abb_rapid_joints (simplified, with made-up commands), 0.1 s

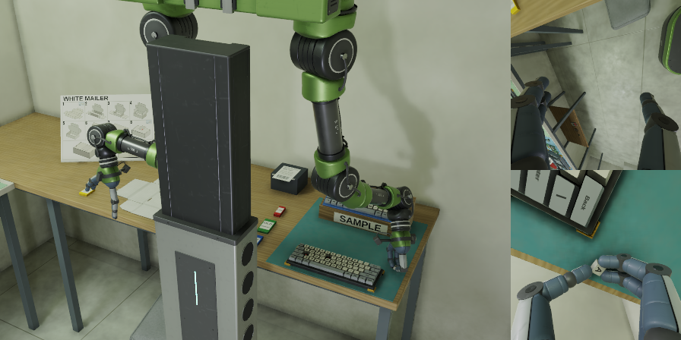R joints 23 5 61 -32 -91 -49, 363 -407 809, 0 0 -100, 84 54 0, 9, tips 0 -13 128, 12 12 131, -12 14 131. L joints 91 -14 112 -13 -115 -18, 47 524 977, -4 36 -93, -27 -90 -33, 126, tips 0 75 145, 12 -74 147, -12 -74 147. Torso joints 833. Base. Camera -1126 -686 1933, 78 42 -47, 47 -88 0
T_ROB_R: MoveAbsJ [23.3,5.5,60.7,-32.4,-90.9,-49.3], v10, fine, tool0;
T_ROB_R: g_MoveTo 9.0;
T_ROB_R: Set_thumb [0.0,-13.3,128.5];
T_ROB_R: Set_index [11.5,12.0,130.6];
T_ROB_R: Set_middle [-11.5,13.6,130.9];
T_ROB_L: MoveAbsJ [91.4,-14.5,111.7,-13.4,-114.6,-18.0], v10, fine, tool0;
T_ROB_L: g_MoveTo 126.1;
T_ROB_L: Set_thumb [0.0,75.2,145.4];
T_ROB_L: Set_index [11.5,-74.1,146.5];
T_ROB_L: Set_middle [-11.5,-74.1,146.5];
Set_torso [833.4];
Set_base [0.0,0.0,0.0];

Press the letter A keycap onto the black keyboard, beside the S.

T_ROB_R: MoveAbsJ [20.7,1.2,69.8,-31.7,-95.8,-50.6], v400, fine, tool0;
T_ROB_R: g_MoveTo 0.0;
T_ROB_R: Set_thumb [0.0,-10.3,127.2];
T_ROB_R: Set_index [11.5,8.4,128.7];
T_ROB_R: Set_middle [-11.5,9.5,128.7];
Set_base [0.1,0.0,0.0];
